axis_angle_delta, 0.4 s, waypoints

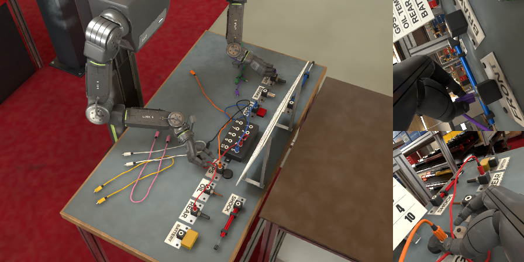R 491 -255 53, 90 17 -40, 17 -99 -4, 11, tips 13 23 104, 13 56 105, 5 36 62, -8 34 55, -18 33 50. L 531 293 52, 69 60 -40, -66 75 -1, 0, tips 11 -31 104, 14 -47 106, 6 -38 56, -8 -35 49, -18 -34 45. Base. Camera 902 -1080 1381, -31 54 -78, 89 46 -3

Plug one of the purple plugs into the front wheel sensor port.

right position: 0.0 0.0 0.0; rotation: -0.97 0.23 -0.04 0.1; gripper: 1.2; thumb: 0.0 0.1 0.0; index: 0.0 0.0 0.0; middle: 0.0 0.0 0.0; ring: 0.0 0.1 -0.1; little: 0.0 0.0 -0.1
left position: -0.1 0.1 -0.9; rotation: -0.15 0.99 -0.04 0.2; thumb: 0.4 -1.8 -0.7; index: 0.3 2.1 -1.0; middle: 0.0 0.0 -0.2; ring: 0.0 -0.1 -0.2; little: 0.0 -0.1 -0.1
base: 0.0 0.0 0.0
